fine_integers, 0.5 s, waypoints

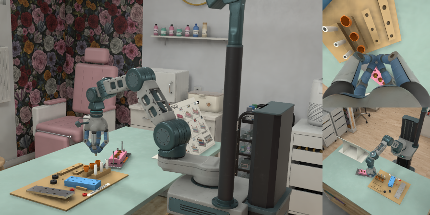R 664 -47 944, 1 1 -100, 44 -90 0, 4, tips 0 -12 156, 12 0 157, 0 12 157, -11 0 157. Base. Camera -502 1385 1522, 49 -85 -20, -86 -50 3
66376,-4716,94432,-30561,-7059,-101,438,0,-1162,15645,1208,0,15671,0,1177,15739,-1149,0,15682,0,0,0

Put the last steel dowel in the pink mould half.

63476,-11960,93081,-30414,-7838,-33,0,0,-361,15244,-191,0,14860,0,-375,14849,280,0,14841,0,0,-1
